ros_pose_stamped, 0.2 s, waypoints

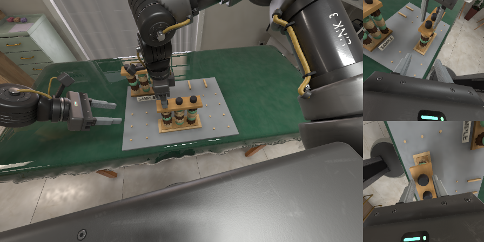R 471 -34 205, 0 -1 -100, 100 -9 0, 44. L 426 138 234, 20 -74 -64, -97 -26 0, 60. Camera 118 -17 597, 52 -13 -84, -24 -97 0
right_pose: {position: {x: 0.4707, y: -0.0343, z: 0.2049}, orientation: {x: 0.737, y: 0.676, z: -0.002, w: 0.003}}
right_gripper: {position: 0.0438}
left_pose: {position: {x: 0.4261, y: 0.1384, z: 0.2344}, orientation: {x: 0.720, y: -0.551, z: 0.336, w: 0.258}}
left_gripper: {position: 0.0600}

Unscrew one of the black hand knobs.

right_pose: {position: {x: 0.4696, y: -0.0349, z: 0.1917}, orientation: {x: 0.735, y: 0.678, z: 0.000, w: 0.003}}
left_pose: {position: {x: 0.4259, y: 0.1385, z: 0.2344}, orientation: {x: 0.720, y: -0.551, z: 0.336, w: 0.258}}
